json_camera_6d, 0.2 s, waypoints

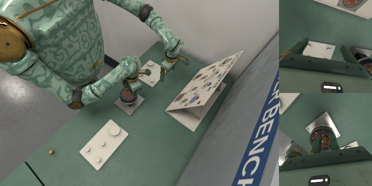R -37 -7 824, 1 54 84, 51 73 -47, 28. L 167 -115 894, 1 54 84, -64 65 -41, 108. Base. Camera 806, -1 -54 -84
{"right": {"position": [-0.037, -0.007, 0.824], "rotation": [0.862, -0.432, 0.266, 0.507, 0.725, -0.466], "gripper": 0.028}, "left": {"position": [0.167, -0.115, 0.894], "rotation": [0.770, 0.535, -0.349, -0.639, 0.652, -0.409], "gripper": 0.108}, "base": [0.000, 0.000, 0.000]}

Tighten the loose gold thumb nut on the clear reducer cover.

{"right": {"position": [-0.038, -0.007, 0.824], "rotation": [0.508, -0.730, 0.457, 0.861, 0.425, -0.278], "gripper": 0.034}, "left": {"position": [0.166, -0.115, 0.894], "rotation": [0.770, 0.535, -0.347, -0.638, 0.652, -0.410], "gripper": 0.108}, "base": [0.000, 0.000, 0.000]}
